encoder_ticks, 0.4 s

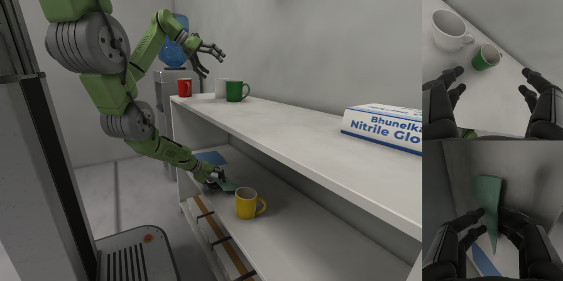R joints -45 7 2 47 112 38 75, 478 43 514, 70 6 -71, -71 -7 -70, 21, tips 19 -20 146, 18 16 146, -18 16 146, -18 -19 146. L joints 7 -29 63 109 158 116 -96, 520 179 1012, 74 -19 -64, 26 -80 54, 104, tips 18 60 147, 18 -59 147, -18 -60 147, -18 60 147. Torso joints 636. Camera 124 -648 1018, 39 85 -36, 91 -42 -2
1532,2131,2068,2578,3324,2475,2899,21,19,-20,146,18,16,146,-18,16,146,-18,-19,146,2124,1715,2760,3291,3843,3364,953,104,18,60,147,18,-59,147,-18,-60,147,-18,60,147,636

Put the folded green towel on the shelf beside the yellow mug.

1533,2132,2068,2577,3325,2475,2898,67,19,-40,147,18,43,147,-18,43,147,-18,-40,147,2124,1716,2760,3290,3843,3364,953,104,18,60,147,18,-60,147,-18,-60,146,-18,60,146,636
